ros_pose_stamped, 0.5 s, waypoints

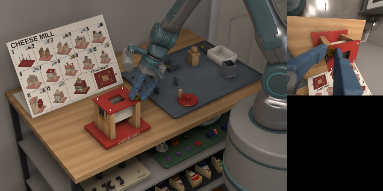R 397 328 160, 12 41 -91, 25 87 42, 23. Base. Camera -759 1073 1165, 67 -46 -59, -56 -83 1
pose: {position: {x: 0.3967, y: 0.3278, z: 0.1602}, orientation: {x: 0.136, y: 0.967, z: 0.215, w: 0.033}}
gripper: {position: 0.0235}
base: {forward: 0.0000, left: 0.0000, turn_left: 0.000}

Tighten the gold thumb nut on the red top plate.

pose: {position: {x: 0.3964, y: 0.3279, z: 0.1560}, orientation: {x: 0.167, y: 0.962, z: 0.215, w: 0.037}}
gripper: {position: 0.0000}
base: {forward: 0.0000, left: -0.0002, turn_left: 0.000}
